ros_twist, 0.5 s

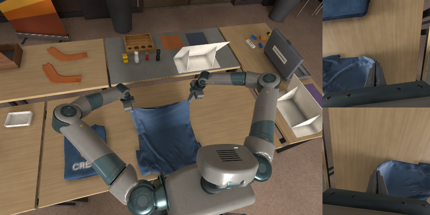R 634 -213 193, 4 15 -99, -100 -1 -4, 3. L 635 214 195, 5 -15 -99, 100 0 5, 3. Base. Camera 40 227 1253, 47 -18 -86, -24 -97 7

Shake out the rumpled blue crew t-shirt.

right_twist: {linear: {x: 0.093, y: -0.003, z: -0.076}, angular: {x: -0.04, y: -0.02, z: -0.02}}
right_gripper: {position: 0.000}
left_twist: {linear: {x: 0.091, y: -0.001, z: -0.080}, angular: {x: 0.03, y: -0.02, z: 0.00}}
left_gripper: {position: 0.003}
cmd_vel: {linear: {x: 0.000, y: 0.000}, angular: {z: 0.000}}
